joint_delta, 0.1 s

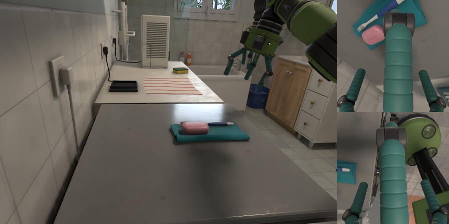R joints 122 4 -95 72 -59 98 -112, 452 38 179, 0 0 -100, 0 -100 0, 102. L joints 132 62 -97 117 105 -108 2, 404 291 179, 22 17 -96, -75 -59 -28, 101. Torso joints 588. Camera 212 927 338, 54 -74 -40, -80 -60 5

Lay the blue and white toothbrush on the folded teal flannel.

R500500500500500500500501 L517495494467525485478500
